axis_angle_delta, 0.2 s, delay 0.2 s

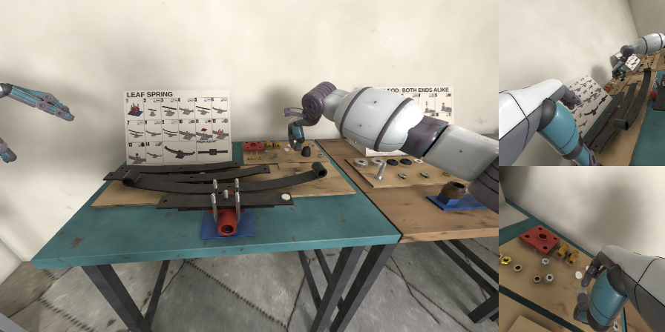R 983 -244 52, 0 0 -100, 100 1 0, 5, tips 24 39 133, 27 75 135, 8 54 84. L 735 468 233, 21 -40 -89, -70 57 -42, 119, tips 21 14 152, 30 -130 154, 6 -130 154. Base. Head -4 31. Camera 267 -6 403, 85 -6 -52, -7 -100 0

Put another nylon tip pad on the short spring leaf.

right position: -2.2 1.4 5.4; rotation: 0.10 0.92 0.38 0.1; gripper: 0.0; thumb: 0.0 0.3 -0.1; index: 0.0 -0.3 -0.1; middle: 0.0 0.0 0.1
left position: 0.0 0.0 0.0
base: 0.0 0.0 0.0
